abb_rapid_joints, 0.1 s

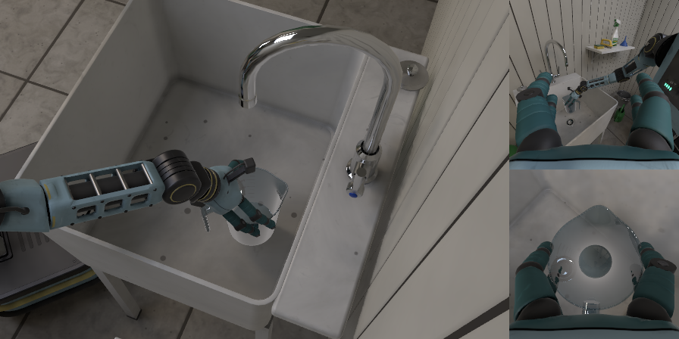R joints 10 37 -22 66 -144 33 -81, 535 -411 178, 57 -3 -82, -6 -100 0, 112, tips 20 -63 131, 19 68 130, -19 64 131, -19 -60 132. L joints 10 22 5 137 -75 80 -119, 341 62 683, 2 -100 -7, -100 -3 8, 112, tips 19 66 131, 19 -66 131, -19 -66 131, -19 66 131. Torso joints 773. Camera 376 -824 1183, 17 41 -89, 92 -40 -1
T_ROB_R: MoveAbsJ [9.9,37.3,-22.2,66.2,-143.9,33.4,-81.0], vmax, fine, tool0;
T_ROB_R: g_MoveTo 111.7;
T_ROB_R: Set_thumb [20.1,-63.3,130.8];
T_ROB_R: Set_index [18.6,67.5,129.6];
T_ROB_R: Set_middle [-18.6,64.3,130.8];
T_ROB_R: Set_ring [-18.6,-59.7,132.4];
T_ROB_L: MoveAbsJ [10.3,21.7,4.7,136.9,-75.1,80.1,-118.6], vmax, fine, tool0;
T_ROB_L: g_MoveTo 111.7;
T_ROB_L: Set_thumb [18.6,66.1,131.0];
T_ROB_L: Set_index [18.6,-66.2,131.0];
T_ROB_L: Set_middle [-18.6,-66.2,131.0];
T_ROB_L: Set_ring [-18.6,66.2,131.0];
Set_torso [773.0];

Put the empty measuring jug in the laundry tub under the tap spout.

T_ROB_R: MoveAbsJ [14.9,32.6,-25.8,52.4,-140.1,25.7,-87.5], vmax, fine, tool0;
T_ROB_R: g_MoveTo 99.7;
T_ROB_R: Set_thumb [18.2,-31.1,135.3];
T_ROB_R: Set_index [20.6,21.5,134.6];
T_ROB_R: Set_middle [-16.6,20.3,134.8];
T_ROB_R: Set_ring [-16.6,-13.2,133.4];
T_ROB_L: MoveAbsJ [10.2,21.7,4.8,136.9,-75.0,80.1,-118.7], vmax, fine, tool0;
